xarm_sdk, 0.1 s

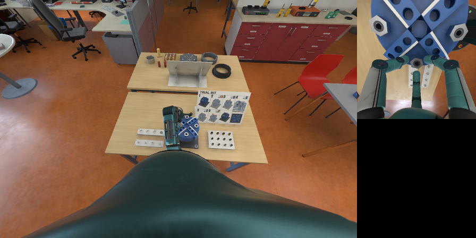R 526 -34 205, 0 0 -100, -82 57 0, 38, tips 0 -28 152, 24 14 152, -24 14 152. Camera 98 -6 961, 52 -5 -85, -9 -100 0
arm.set_servo_cartesian([526.0, -34.0, 204.9, 179.8, -0.1, -124.8])
arm.set_gripper_position(220)
arm.move_thumb(0.0, -27.9, 152.4)
arm.move_index(23.6, 13.6, 152.3)
arm.move_middle(-23.6, 13.6, 152.3)

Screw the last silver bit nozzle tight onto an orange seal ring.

arm.set_servo_cartesian([526.0, -33.8, 204.5, 180.1, 0.0, -115.3])
arm.move_thumb(0.0, -27.3, 152.4)
arm.move_index(24.1, 13.6, 152.4)
arm.move_middle(-23.9, 13.3, 152.3)
